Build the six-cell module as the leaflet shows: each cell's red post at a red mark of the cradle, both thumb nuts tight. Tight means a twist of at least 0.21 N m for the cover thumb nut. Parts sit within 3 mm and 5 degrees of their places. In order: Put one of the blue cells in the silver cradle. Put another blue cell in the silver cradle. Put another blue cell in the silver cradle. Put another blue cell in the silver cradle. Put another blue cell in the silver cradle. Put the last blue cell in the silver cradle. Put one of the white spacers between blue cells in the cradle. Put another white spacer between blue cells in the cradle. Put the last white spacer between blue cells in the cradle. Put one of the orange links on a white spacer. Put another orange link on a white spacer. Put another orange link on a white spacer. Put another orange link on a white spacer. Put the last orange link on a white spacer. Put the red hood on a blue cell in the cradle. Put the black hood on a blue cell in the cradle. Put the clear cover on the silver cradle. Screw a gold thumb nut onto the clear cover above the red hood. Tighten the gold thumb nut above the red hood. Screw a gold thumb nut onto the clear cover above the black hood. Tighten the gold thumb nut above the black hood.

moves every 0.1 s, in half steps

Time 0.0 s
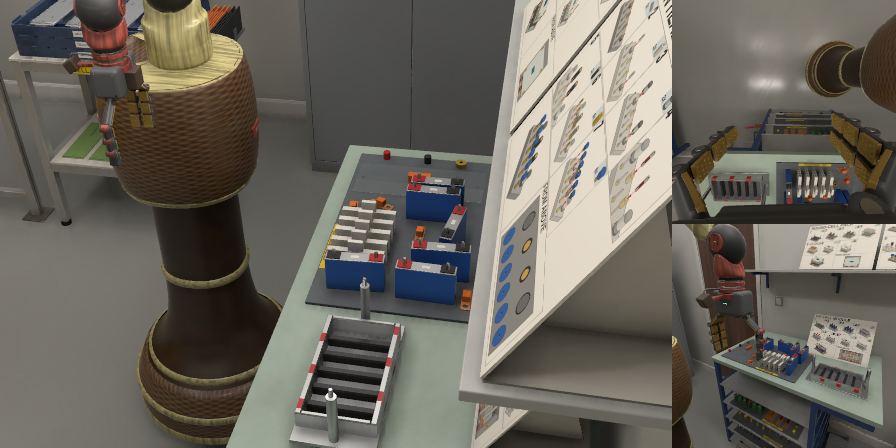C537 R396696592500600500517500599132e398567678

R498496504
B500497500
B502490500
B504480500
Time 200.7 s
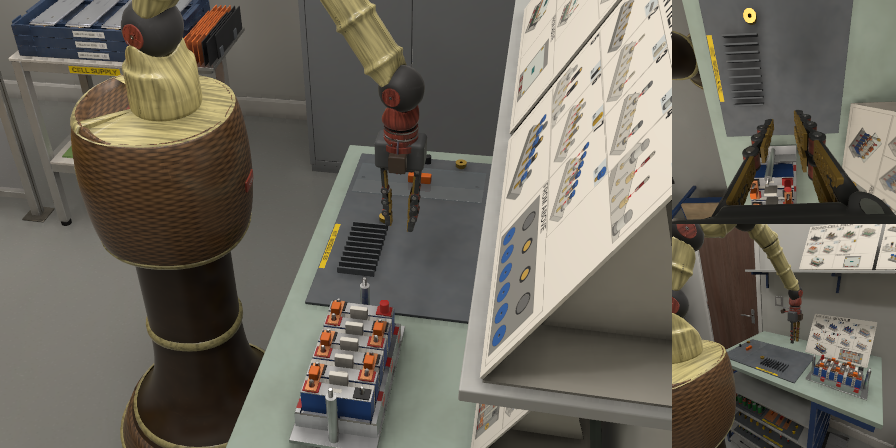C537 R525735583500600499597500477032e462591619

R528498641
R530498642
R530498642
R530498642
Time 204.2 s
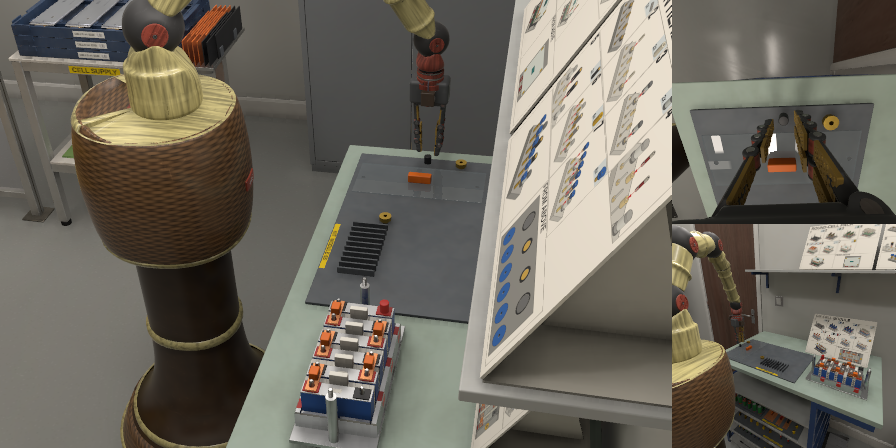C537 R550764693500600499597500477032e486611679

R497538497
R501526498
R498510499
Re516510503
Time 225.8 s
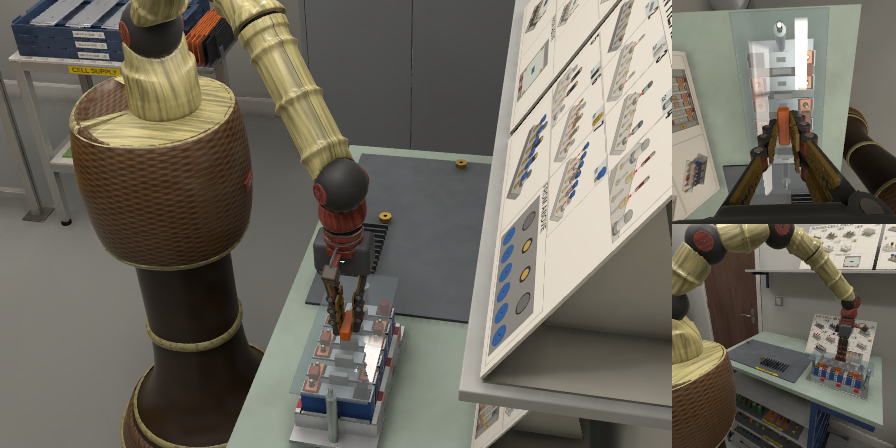C537 R497739510500600500403500523017e449609583

R502498501
R499502502
R498506504
R498512504
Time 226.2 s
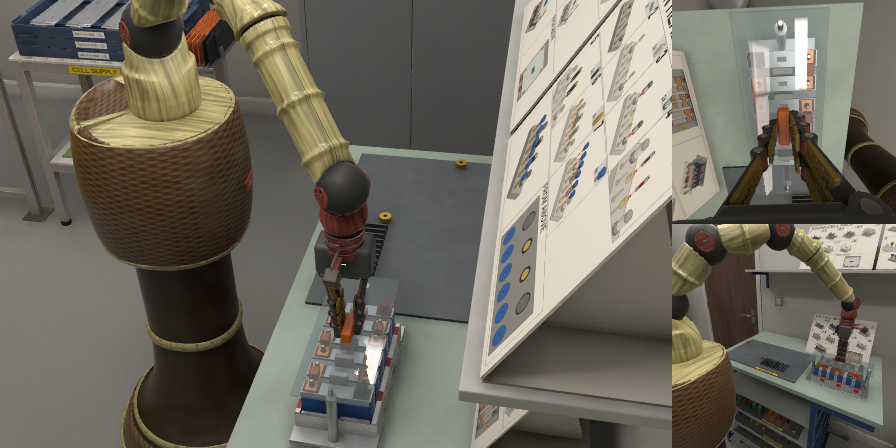C537 R498741510500600500403500523017e450610582

R498510504
R498504504
hold
hold
R497498503500500500512
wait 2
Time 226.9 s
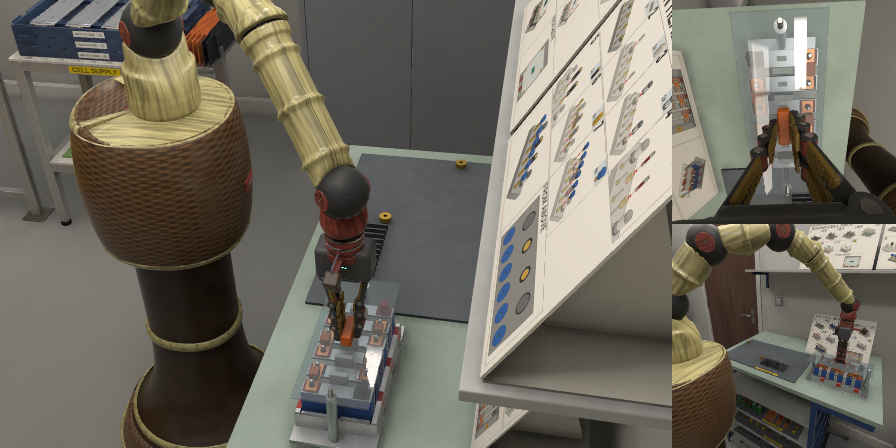C537 R498742510500600500403500523017e450611582

hold
hold
hold
hold
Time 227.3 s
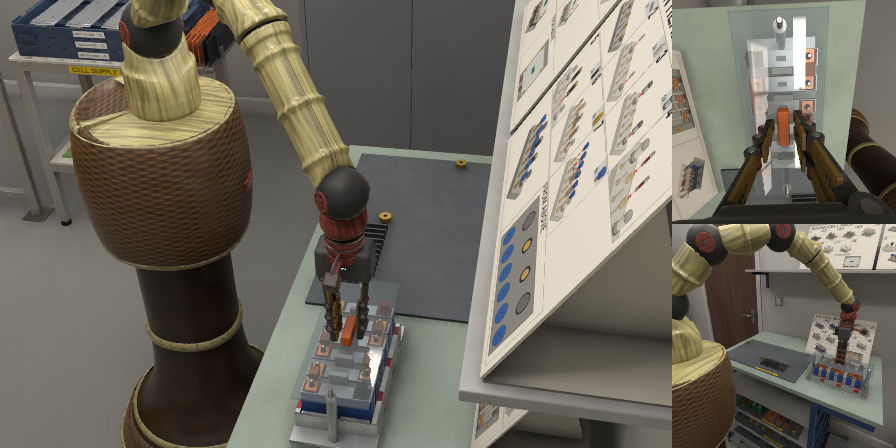C537 R498743510500600500403500523029e450611582

hold
hold
hold
R499480502500500500510
R500464504
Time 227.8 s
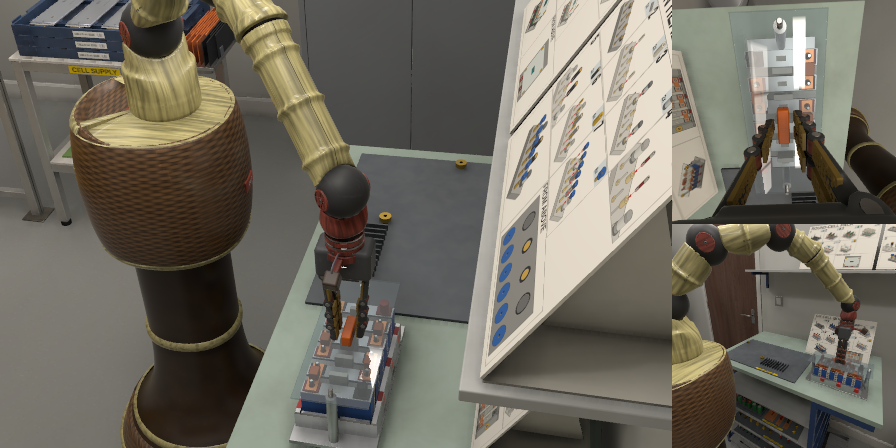C537 R498740510500600500403500523029e450611582

R500450515
R503450534
R510462568
R515482600
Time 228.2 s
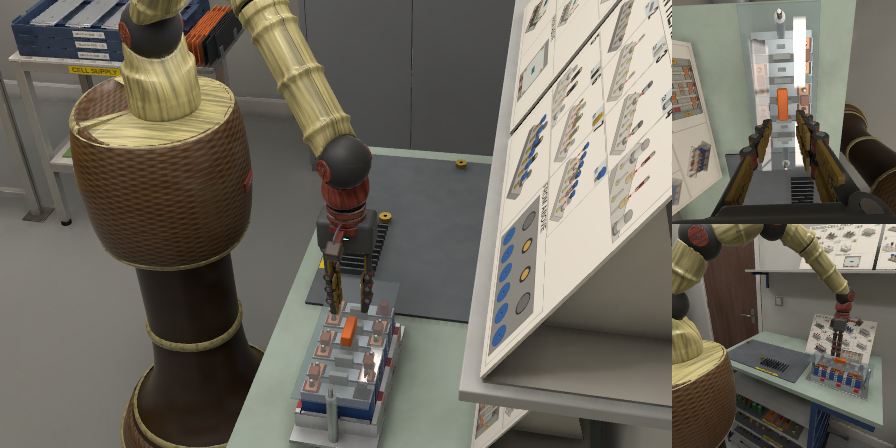C537 R499733520500600500403500523040e449602588

R519496626
R522496634
R522496639
R522496640
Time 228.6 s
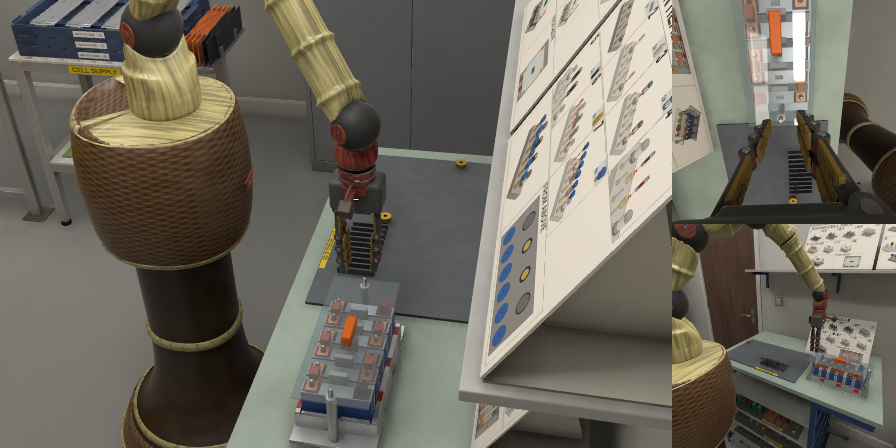C537 R504733547500600499403500523039e451593602

R522496640
R522496639
R522496639
R524496639
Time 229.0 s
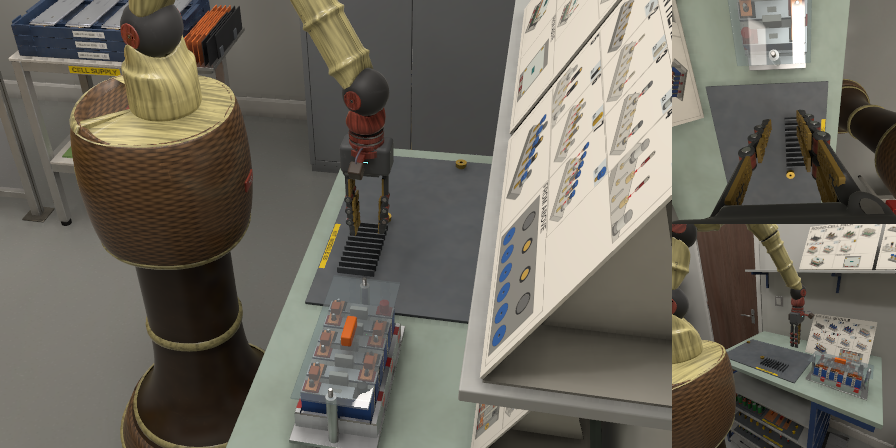C537 R509733576500600499403500523039e453586617

R524498641
R524498641
R522504639
R521516636
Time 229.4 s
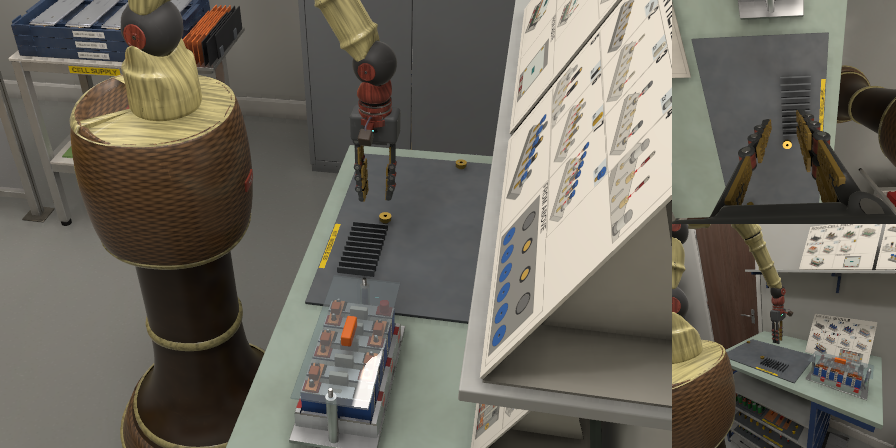C537 R514734604500600499403500523039e455583631

R522538630
R521560623
R518582604
R514592583
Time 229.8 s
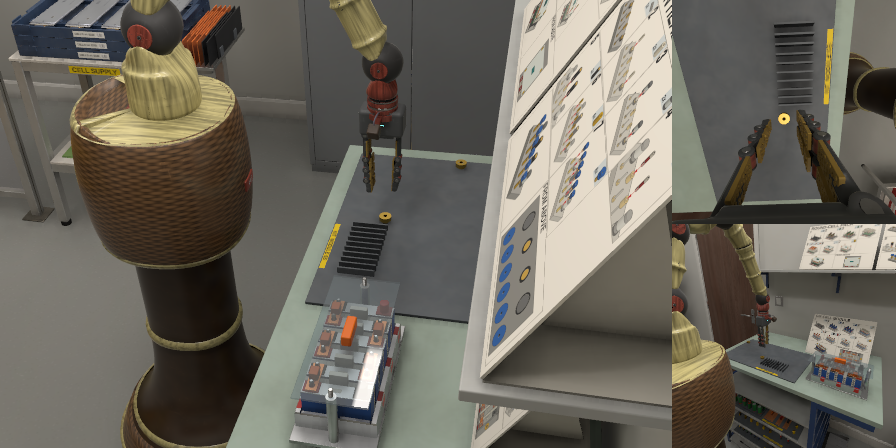C537 R519748628499600499403500523039e463588641

R506588551
R501572522
R498546504
R499522497
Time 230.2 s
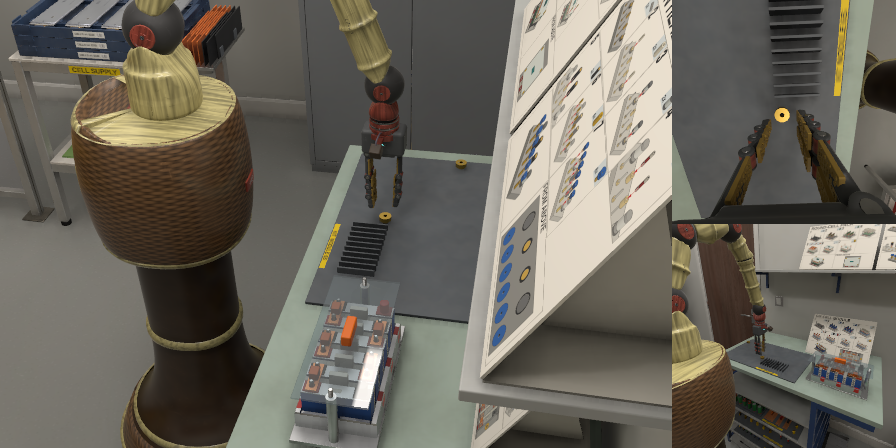C537 R520761633499600500403500523039e472598643

hold
hold
hold
R498498499
hold
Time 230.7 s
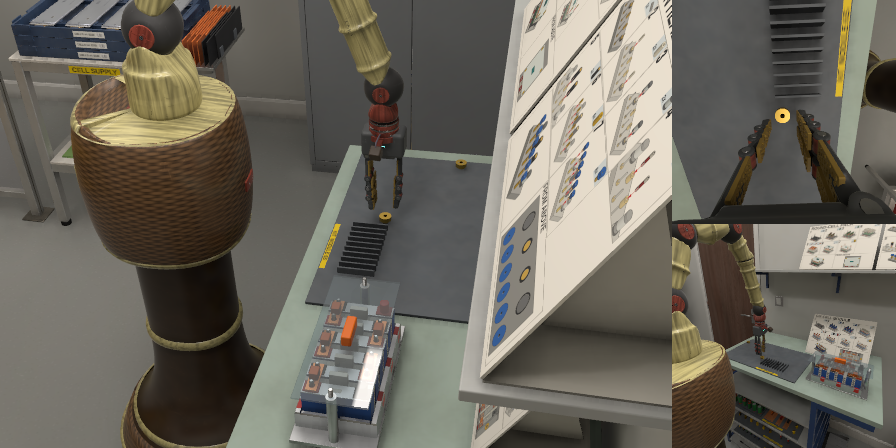C537 R520762633500600500403500523039e473599643

R497500497
R498500495
hold
hold
hold
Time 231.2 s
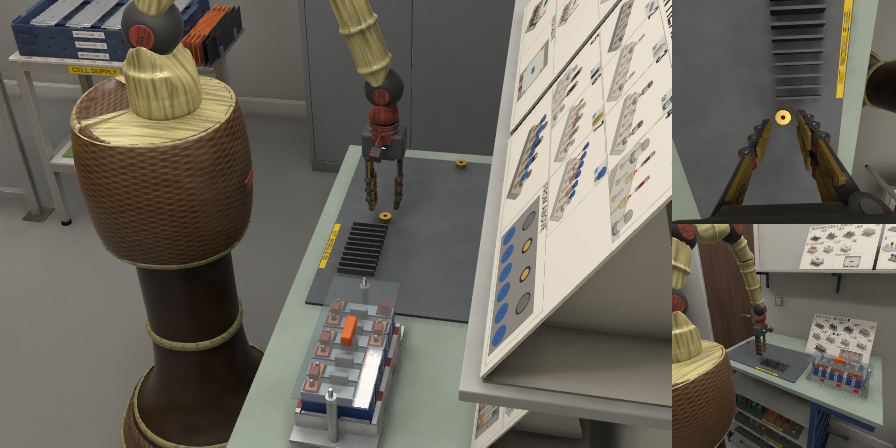C537 R520762632500600500403500523039e473599643

R497502497
R498510495
R498526495
R498538495
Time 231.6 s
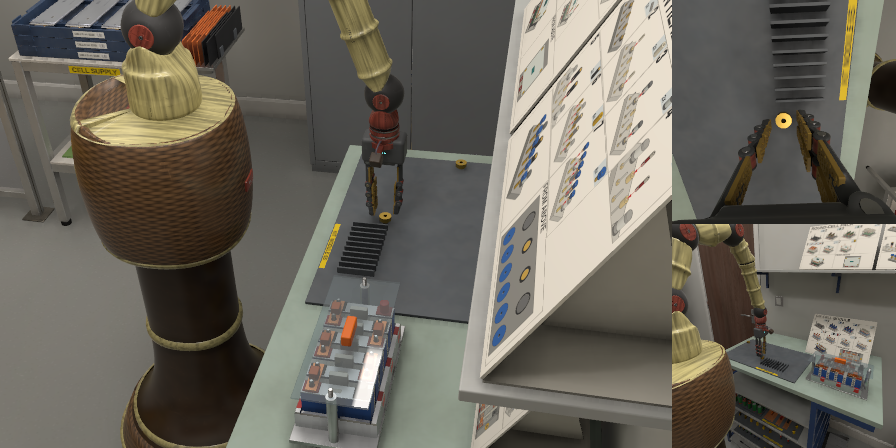C537 R520766632500600500403500523039e475602642

R497534497
R499520497
hold
hold
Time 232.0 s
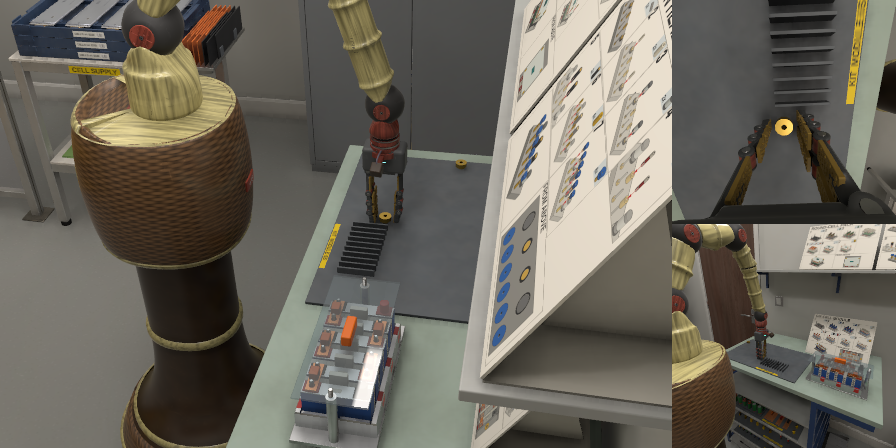C537 R520770631500600500403500523039e477606641

hold
R498498499500498500476
hold
hold
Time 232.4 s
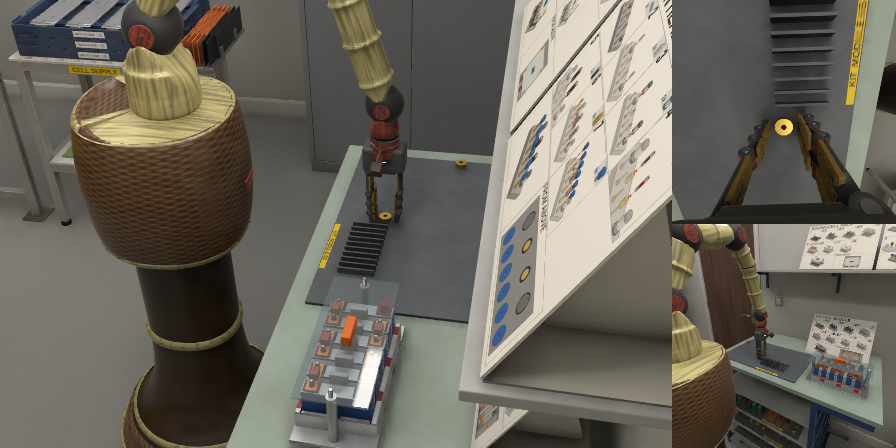C537 R520770631500600500402500522039e477606641

hold
hold
hold
hold
hold
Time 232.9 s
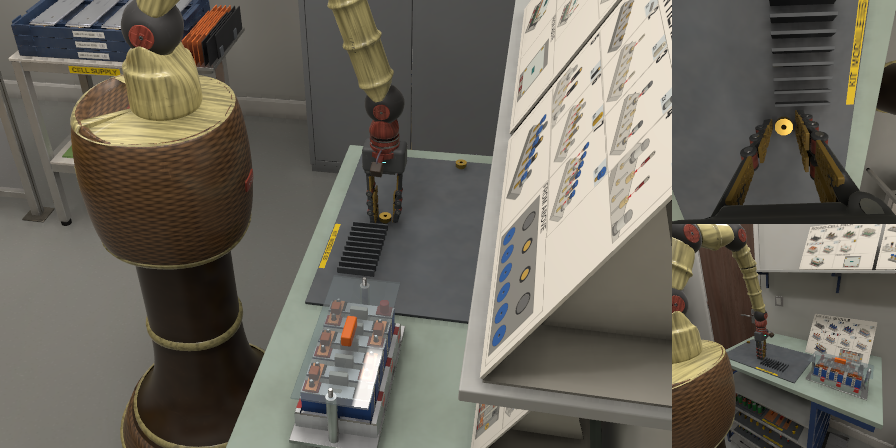C537 R520770631500600500402500522032e477606641

hold
hold
hold
hold
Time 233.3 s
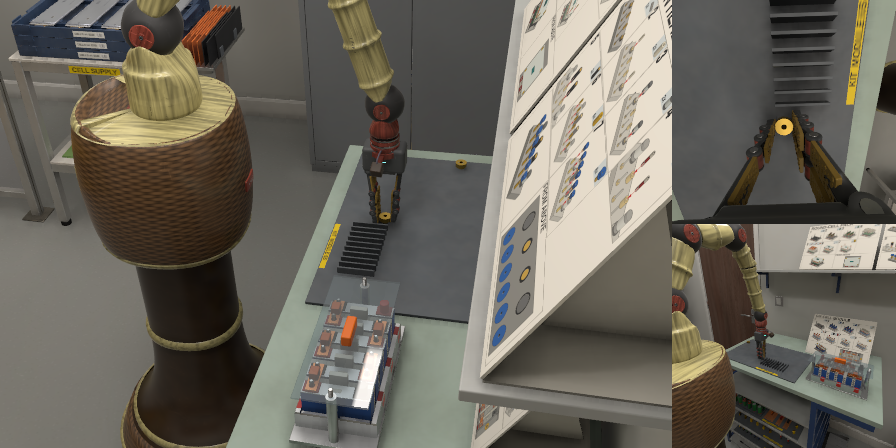C537 R520770631500600500402500522025e477606641

hold
hold
R498486499
R498468499
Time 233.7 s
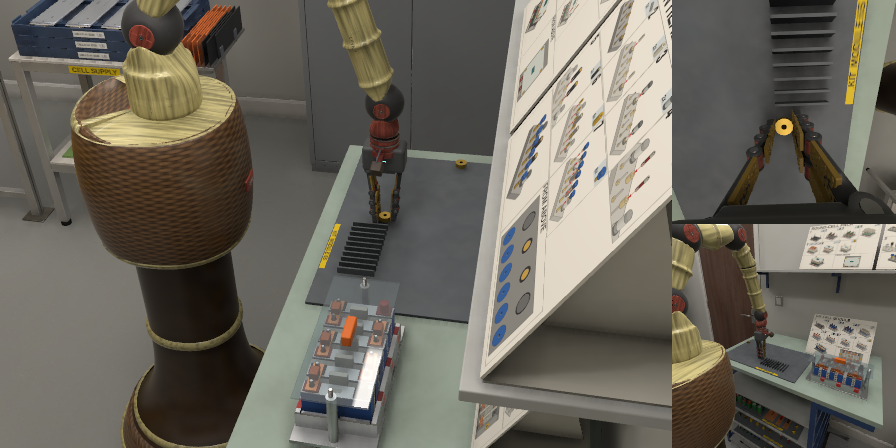C537 R520769631500600500402500522025e477605641

R497432497
R496400489500498500500
R494380469500494500500
R490380448500488500500
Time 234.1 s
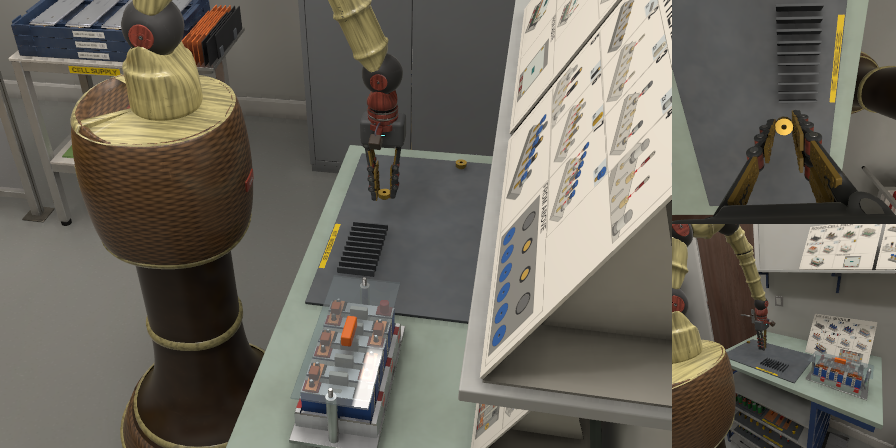C537 R519749628501600500402501519025e467593642

R487386425501484503500
R484394408501480503500
R483406394499476502500
R482420387499474502500
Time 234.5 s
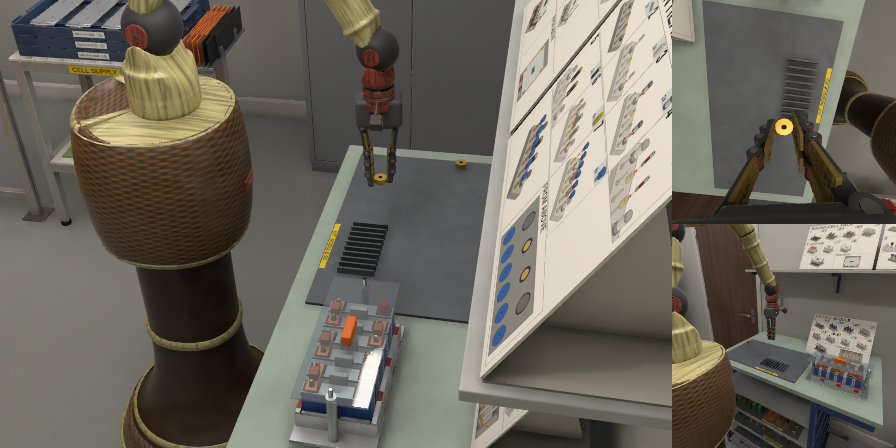C537 R516729609501600500400501504025e454581636

R479446377499474502500
R478472370499472502500
R476492365497470501500
R476496365497468501500
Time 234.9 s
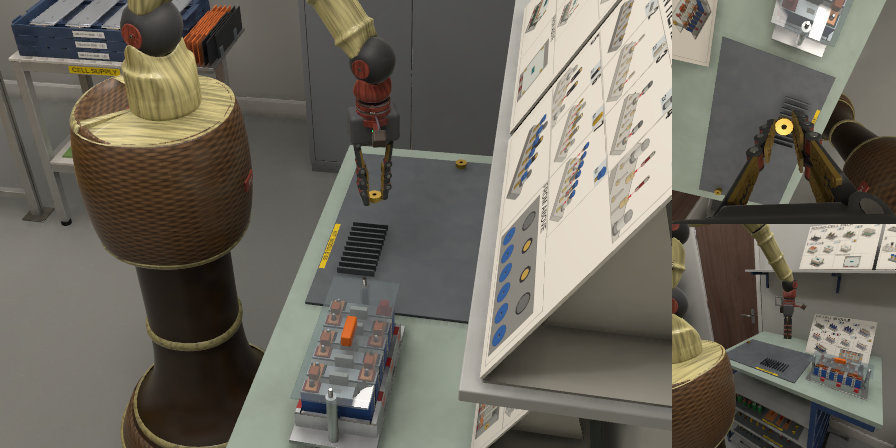C537 R512724582500600501401500484025e450580625

R477498363498468499500
R476498365498468499500
R475498371497470501500
R477498383497474501500
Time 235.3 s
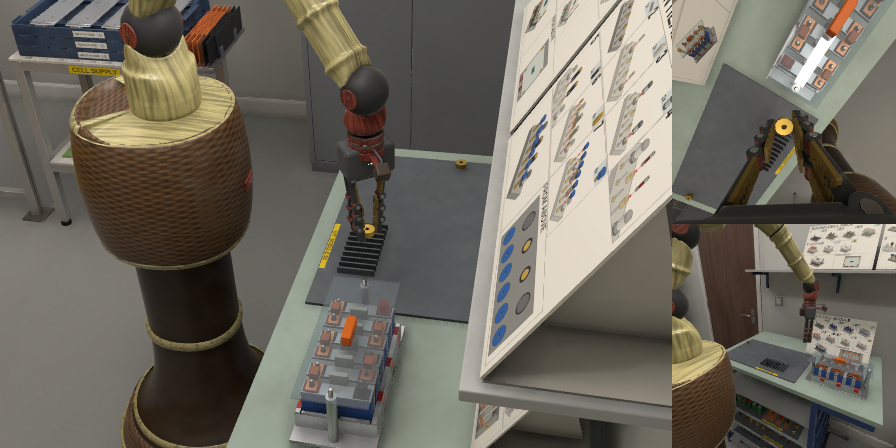C537 R508724555500600501407500463025e450586611

R482496411497480501500
R487498444498486499500
R493502475
R496506494
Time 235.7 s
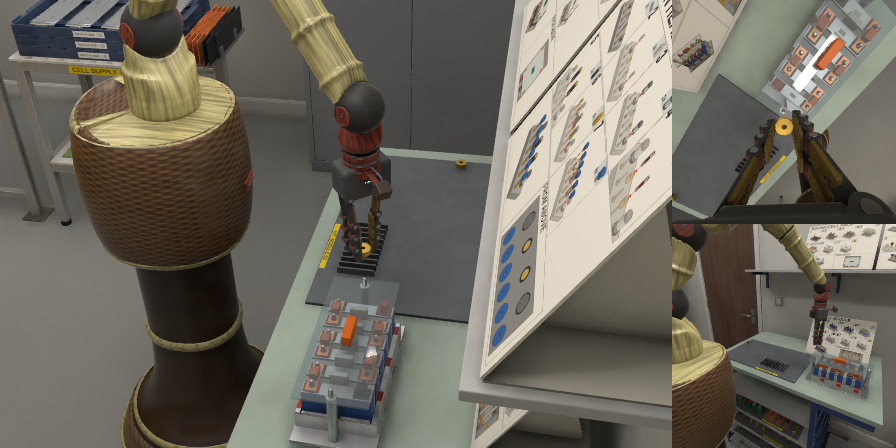C537 R506725544500600501410500456025e449589604

R497508501
R499508502
hold
hold
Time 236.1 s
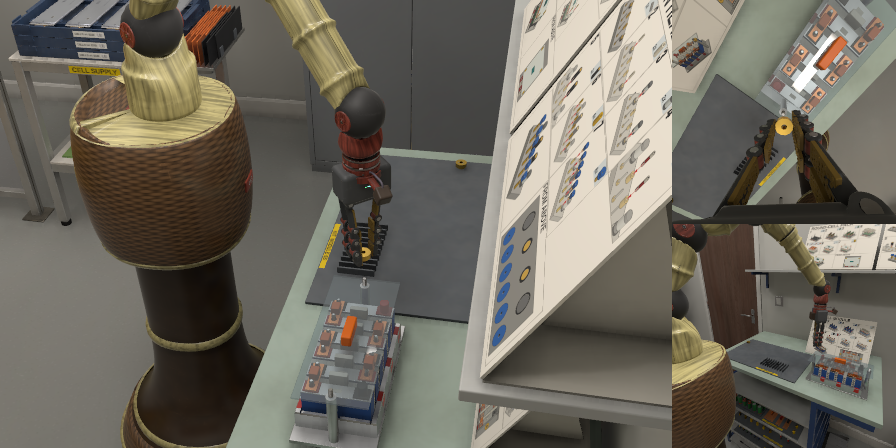C537 R506727544500600500410500456025e450591604

hold
hold
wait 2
R498496504
R498494505
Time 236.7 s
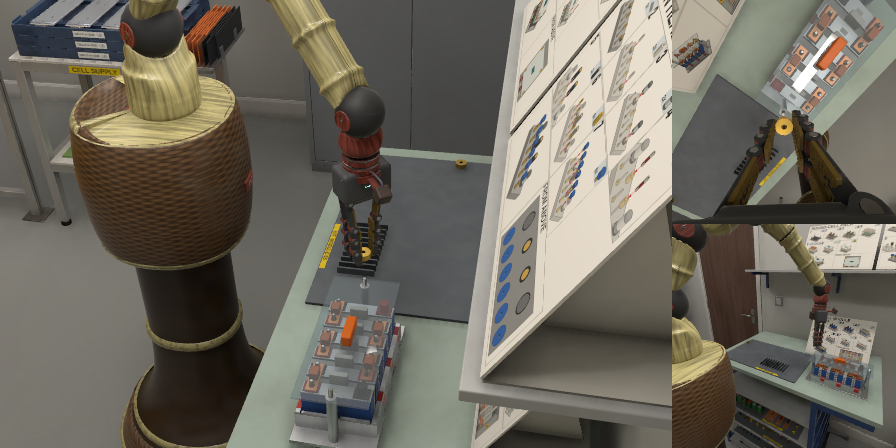C537 R506726544500600500410500456025e450591604

hold
hold
hold
hold
R501502503
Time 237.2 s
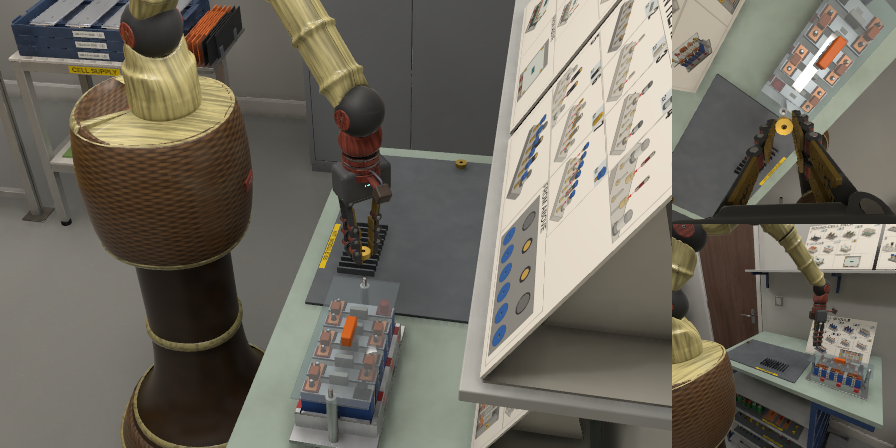C537 R506726544500600500410500456025e450590604

R500510504
R500524504
R499536502498500499500
R497544501
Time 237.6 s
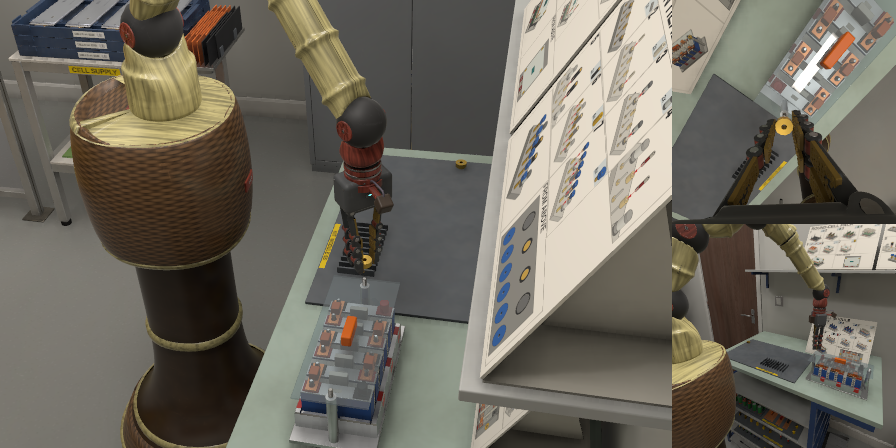C537 R506733544500600500410500456025e452593602

R497544503
R497530503
R498516504
R498504504
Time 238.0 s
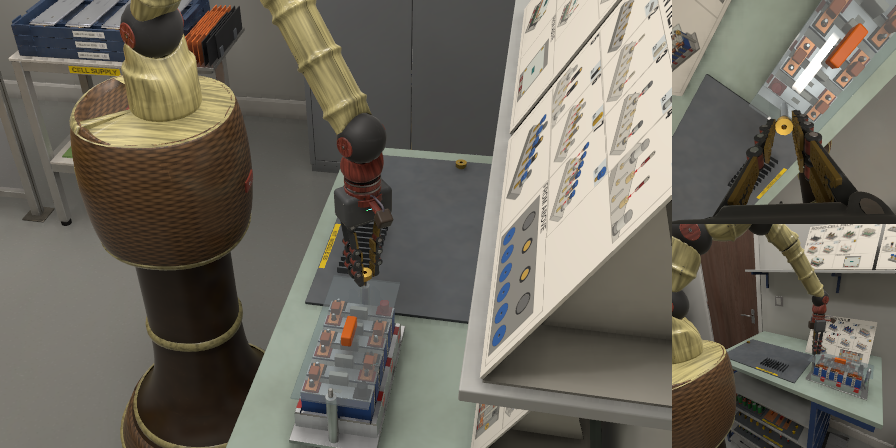C537 R506739545500600500410500456025e454597600

R500500504
R500498504
hold
R498498505
R496498505
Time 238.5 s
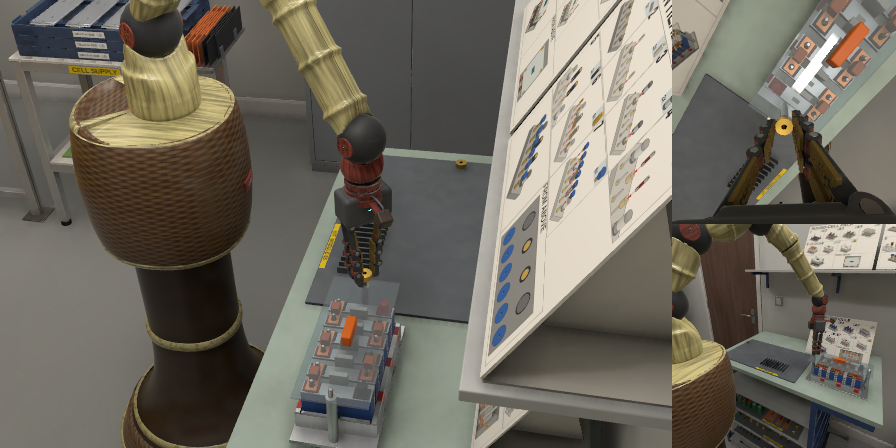C537 R506739545500600499410500456025e454597600

R497498503
R495498502
R496498500
R498498499
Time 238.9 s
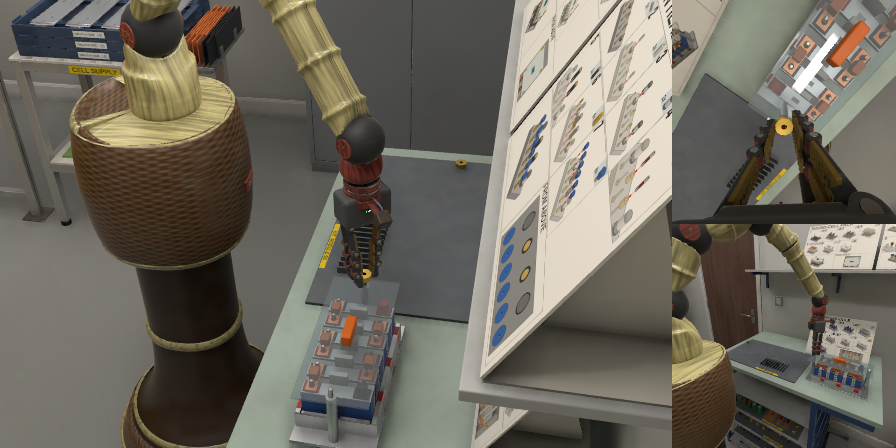C537 R506740545500600500410500456025e454597600

hold
R502498501
R501502503
R498506504
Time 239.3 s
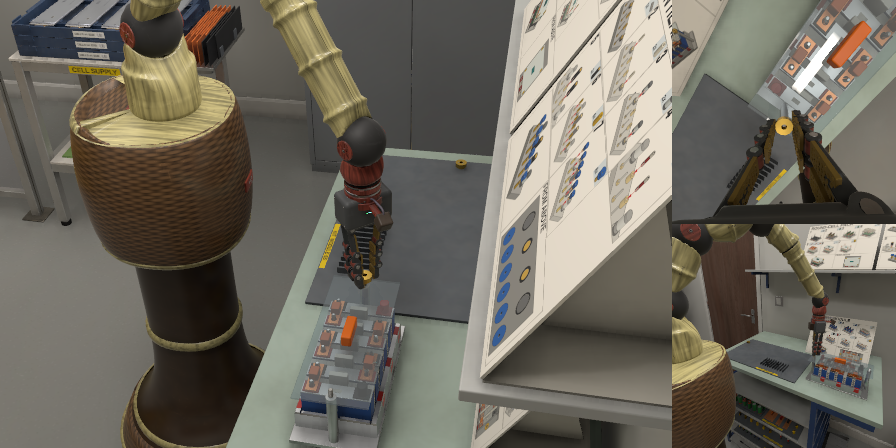C537 R506741544500600500410500456025e454598600

R498504504
hold
hold
R498502504500516500500
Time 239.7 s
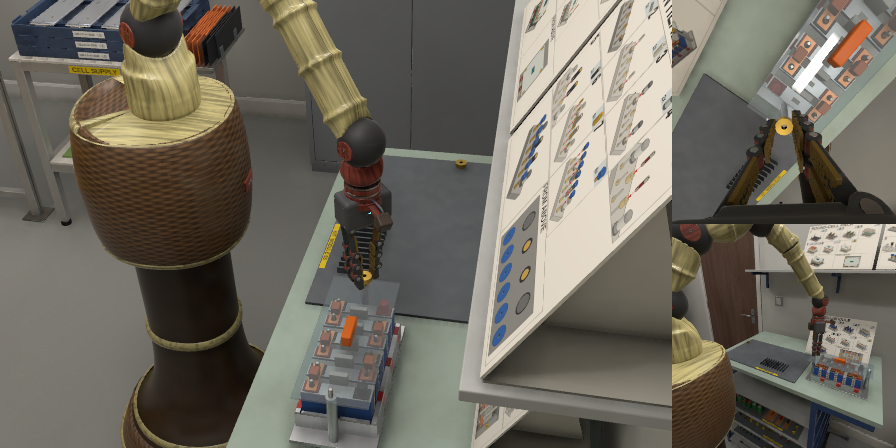C537 R506741545500600500410500456025e455598599

R498502504500538500500
R498502504500570500500
R498502504500598500500
R498502504498612499500
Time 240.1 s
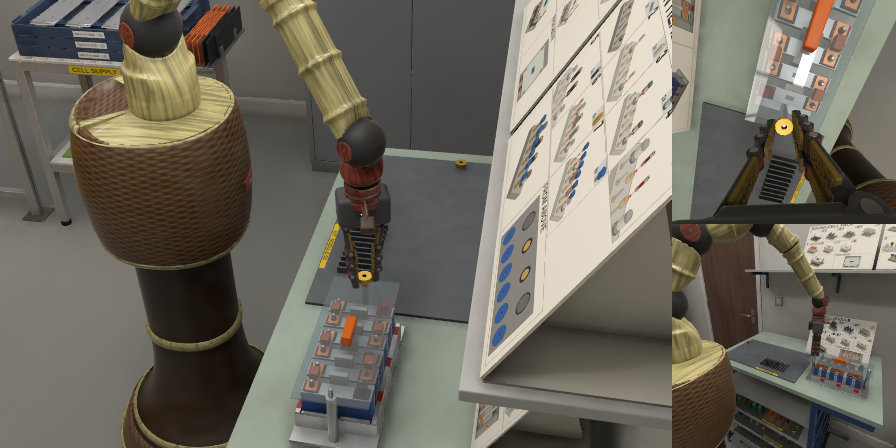C537 R506741544500600500400500499025e455599599

R500502504498616499500
R501502503500616500500
R501502503500618500500
R501502503498618499500
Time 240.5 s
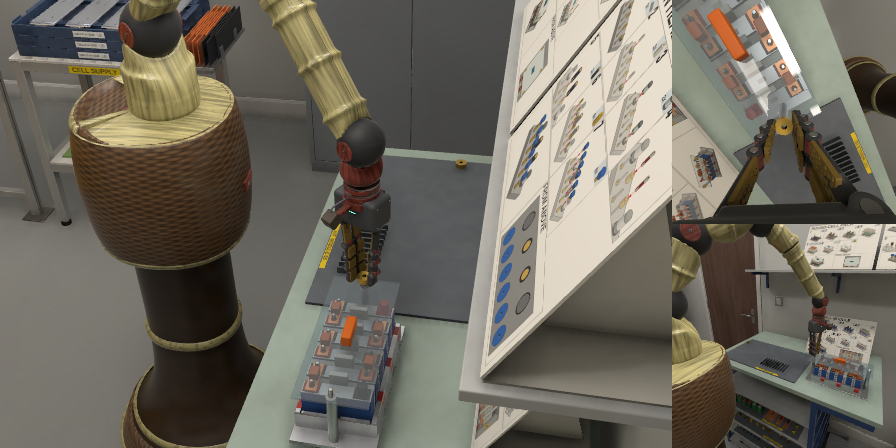C537 R505741545500600500431500573025e455599599

R501502503498616499500
R502502501499616497500
R502502501499616497500
R502502501498616499500
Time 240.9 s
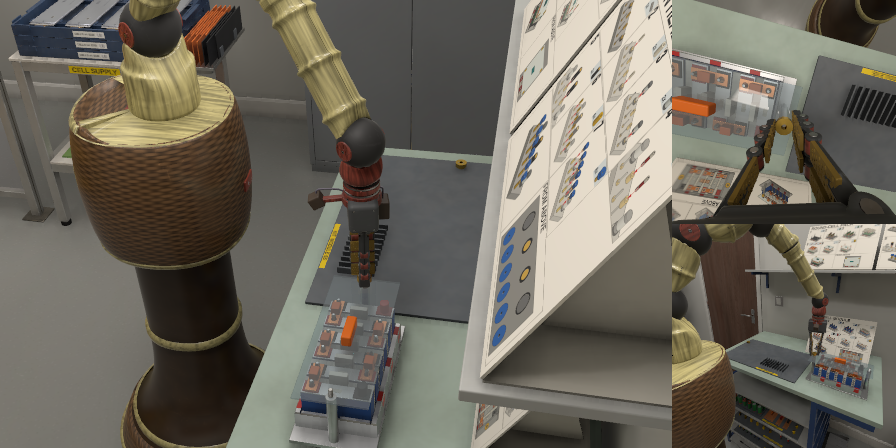C537 R505741545500600500506500600025e455599599

R504502502498616499500
R503502499498618499500
R503502499498618499500
R503502499496616498500
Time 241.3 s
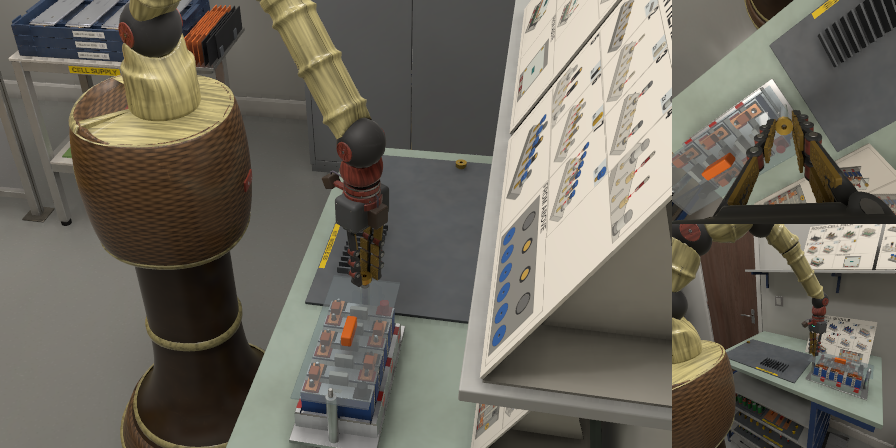C537 R505741545499600501578500563025e455599599

R503502499496616498500
R501502498498616499500
R501500498498616499500
R501500498498616499500
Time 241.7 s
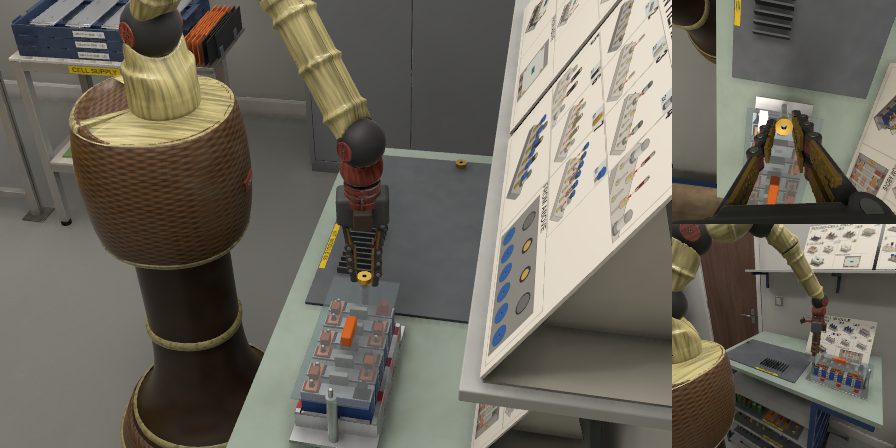C537 R506741545500600501599500487025e455599599

R501500498498618499500
R499500497497618501500
R499500497497616501500
R498500499497616501500
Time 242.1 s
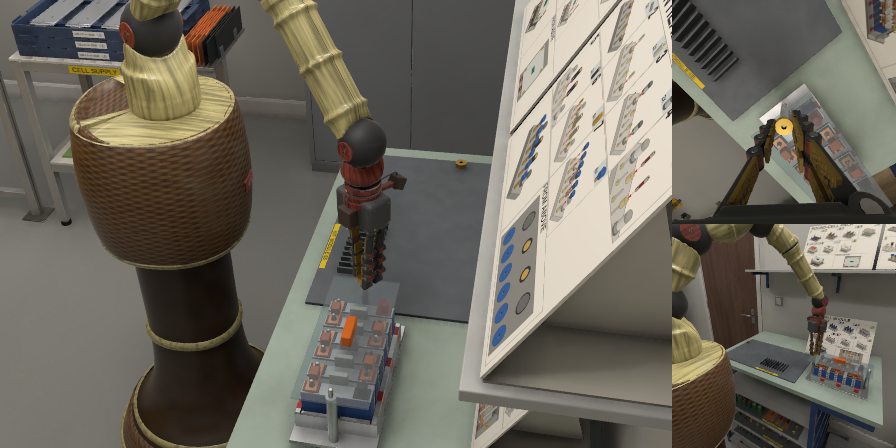C537 R506741545500600500557500418025e455599599

R498500499498616499500
R498500499498616499500
R498500499498614499500
R497500501497594501500
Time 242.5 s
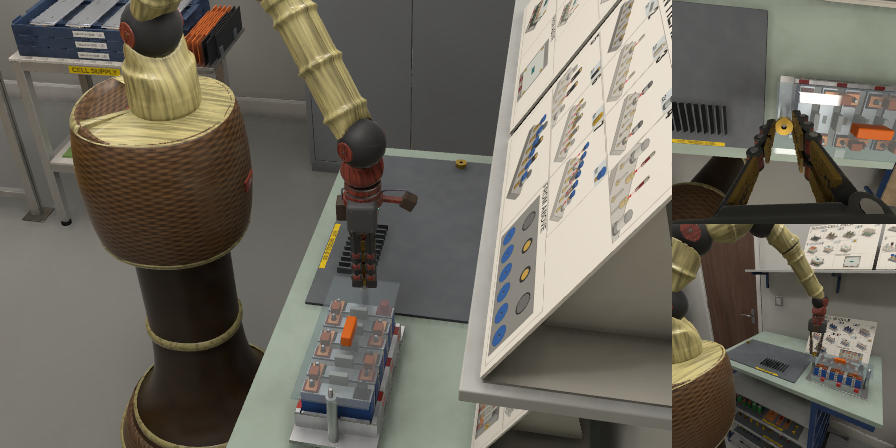C537 R506741545500600501480501402025e455599599

R497500501497568501510
R497500501498538499509
Re510502491
hold
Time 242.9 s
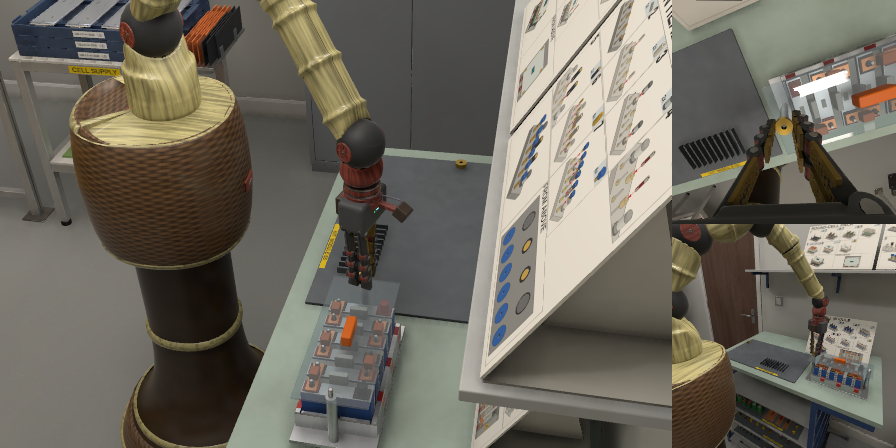C537 R506741545501600500450500414026e454599599

hold
hold
R498496505500498500500
R498494505500484500500
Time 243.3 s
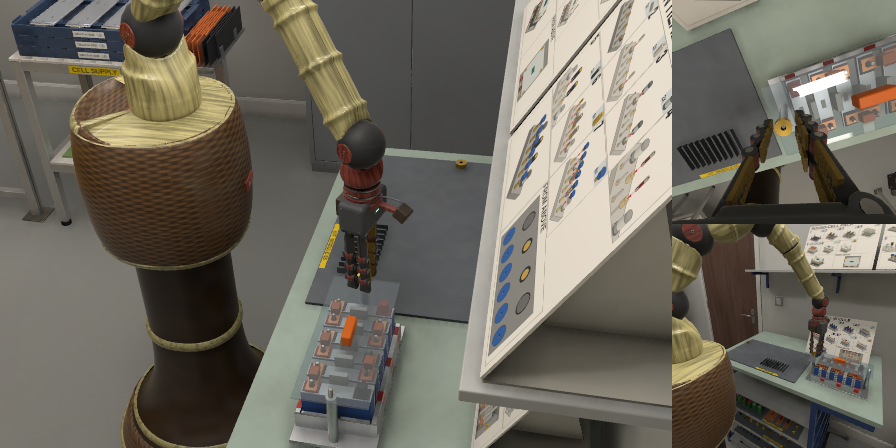C537 R506742545500600500450500413034e455598599

R497496503500464500500
R497496501500432500500
R497498501500404500500
R499496502500390500500
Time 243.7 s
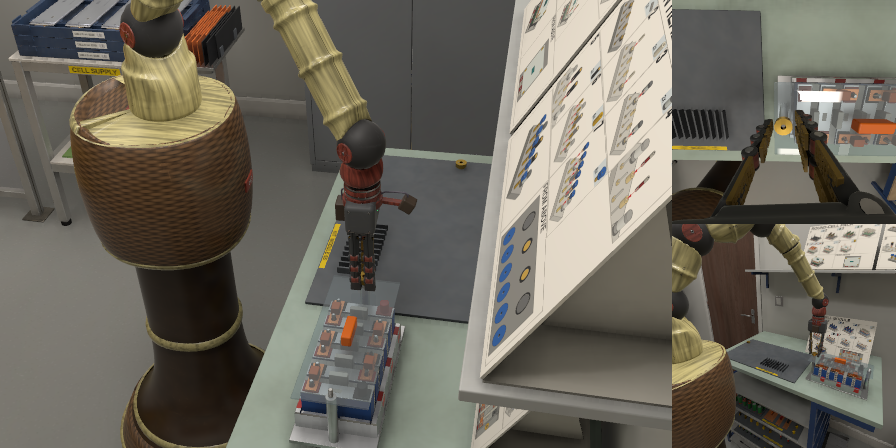C537 R506742545500600500493500400034e455598599

R498496504500388500500
R498496504500388500500
R497496503500388500500
R497496501500388500500
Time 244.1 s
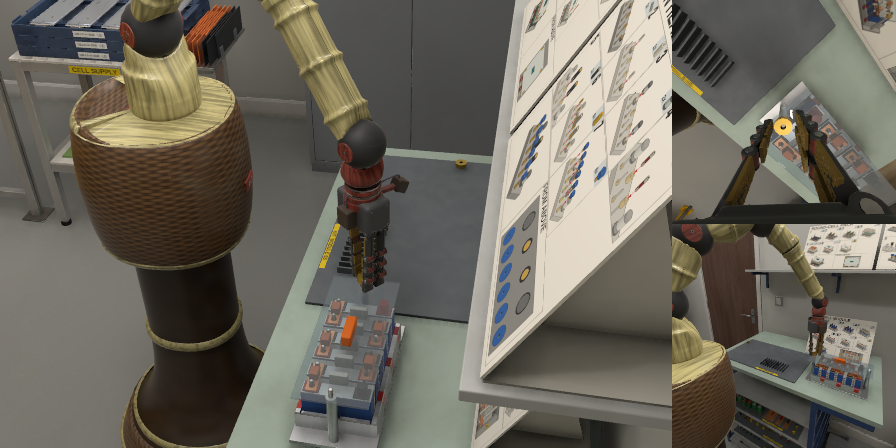C537 R506742545500600500567500425034e455598599

R497496501500388500500
R499496502500388500500
R498496504500388500500
R498496504500388500500
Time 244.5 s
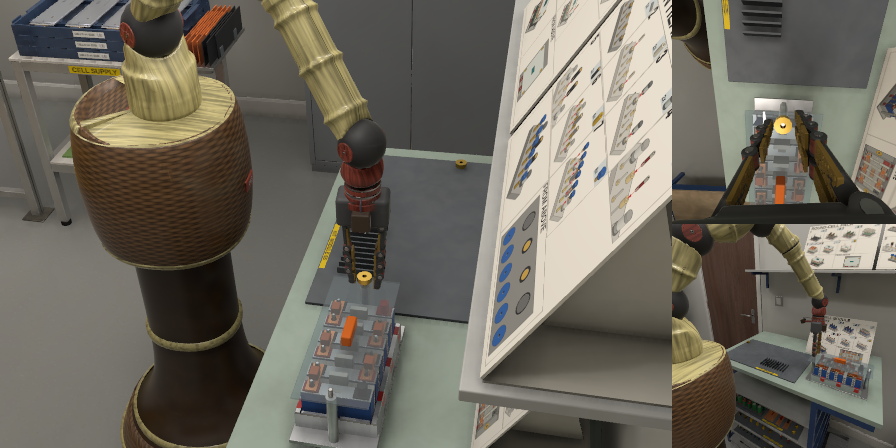C537 R506742545500600499600500496034e455598599

R497496503500388500500
R497496501500388500500
R499496502500388500500
R499496502502388501500
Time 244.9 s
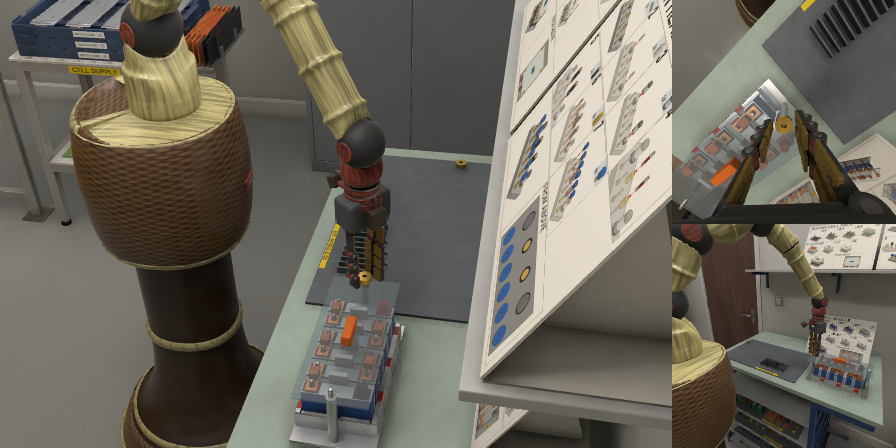C537 R506742545500600499572500569034e455598599

R499496502500388500500
R497496501500388500500
R497498503500386500500
R498496504500386500500
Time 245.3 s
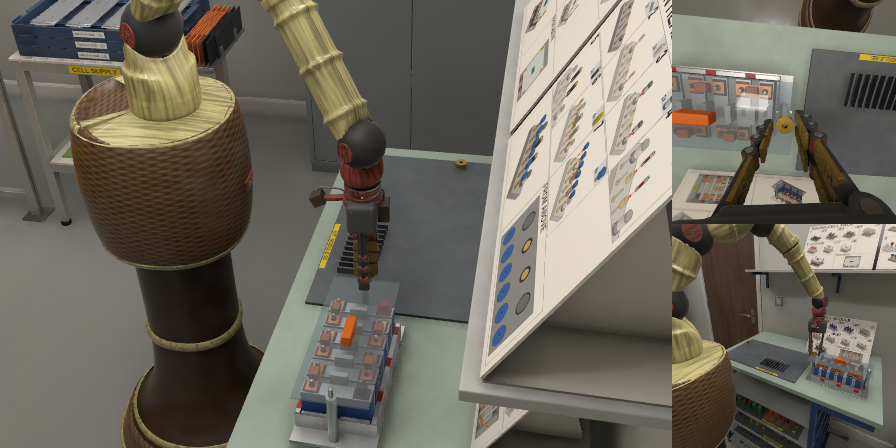C537 R506742544500600500500500600034e455598599

R498496504500388500500
R498496504500388500500
R498496504500388500500
R499496502500388500500
